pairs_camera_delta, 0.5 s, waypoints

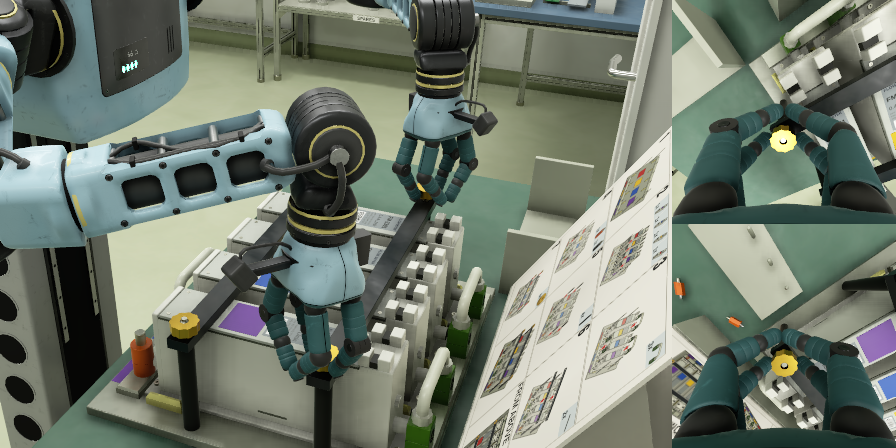R -25 126 753, -9 89 45, -58 -41 70, 0, tips 19 -9 127, 19 5 126, -19 20 131, -19 -20 131. L 131 -44 1062, 2 90 43, -79 28 -54, 1, tips 19 9 129, 19 -8 128, -19 -21 131, -19 20 131. Base. Camera 636, 3 -87 -49

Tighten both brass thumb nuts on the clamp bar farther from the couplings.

R: position x=+2 y=-10 z=+18 rotation rx=-2.0 ry=+63.5 rz=+35.8 thumb thumb_x=+0 thumb_y=+2 thumb_z=-1 index index_x=+0 index_y=-2 index_z=-1 middle middle_x=+0 middle_y=-19 middle_z=-7 ring ring_x=+0 ring_y=+18 ring_z=-7 | L: position x=-21 y=-1 z=+0 rotation rx=-2.2 ry=+64.4 rz=+36.3 grip=-1 thumb thumb_x=+0 thumb_y=-7 thumb_z=-3 index index_x=+0 index_y=+11 index_z=-5 middle middle_x=+0 middle_y=+22 middle_z=-8 ring ring_x=+0 ring_y=-23 ring_z=-9 | base forward=+0 left=+0 turn_left=+0.0
